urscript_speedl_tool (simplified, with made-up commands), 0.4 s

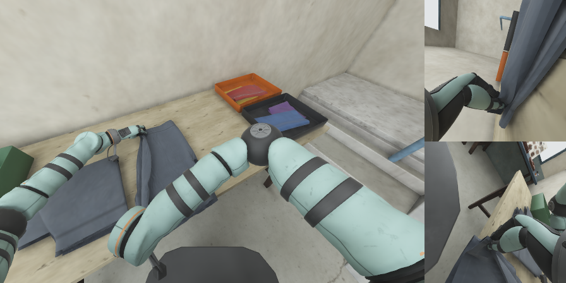R -203 486 46, 7 95 29, -94 17 -31, 0, tips 11 34 105, 17 44 105, 5 42 107. L -324 491 465, 18 73 66, -80 49 -33, 0, tips 13 -32 106, 19 -43 106, 3 -40 107. Base. Head 0 40. Camera 1320, 0 77 64, 100 0 0

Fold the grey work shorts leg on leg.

right: speedl(in_tool([0.002, 0.008, 0.009, -0.30, 0.10, -0.02]), a=5)
right: rq_move(253)
right: set_thumb([0.000, 0.000, 0.000])
right: set_index([0.000, 0.000, 0.000])
right: set_middle([0.000, 0.000, 0.000])
left: speedl(in_tool([0.000, 0.000, 0.000, 0.00, 0.00, 0.00]), a=5)
left: rq_move(255)
left: set_thumb([0.000, 0.000, 0.000])
left: set_index([0.000, 0.000, 0.000])
left: set_middle([0.000, 0.000, 0.000])
set_base([0.000, 0.000, 0.000])
set_head([0.00, 0.00])
